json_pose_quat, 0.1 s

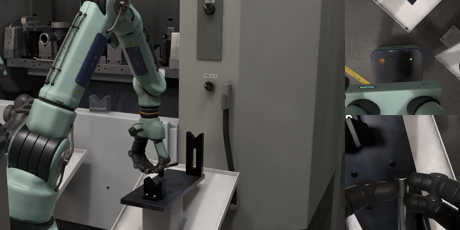R 311 -580 47, 0 0 -100, 90 43 0, 9, tips 0 -18 159, 15 14 160, -15 13 160. L 444 -73 358, 0 0 -100, 0 -100 0, 152, tips 0 92 177, 15 -91 178, -15 -91 178. Camera -1143 -122 556, 92 -34 -21, -34 -94 1
{"right": {"position": [0.311, -0.580, 0.047], "rotation": [0.001, -0.533, -0.846, 0.000], "gripper": 0.009, "thumb": [0.000, -0.018, 0.159], "index": [0.015, 0.014, 0.160], "middle": [-0.015, 0.013, 0.160]}, "left": {"position": [0.444, -0.073, 0.358], "rotation": [0.000, -1.000, 0.000, 0.000], "gripper": 0.152, "thumb": [0.000, 0.092, 0.177], "index": [0.015, -0.091, 0.178], "middle": [-0.015, -0.091, 0.178]}}

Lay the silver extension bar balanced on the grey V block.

{"right": {"position": [0.311, -0.580, 0.053], "rotation": [0.000, -0.533, -0.846, 0.000], "gripper": 0.000, "thumb": [0.000, -0.005, 0.151], "index": [0.015, 0.004, 0.154], "middle": [-0.015, 0.003, 0.155]}, "left": {"position": [0.444, -0.073, 0.364]}}
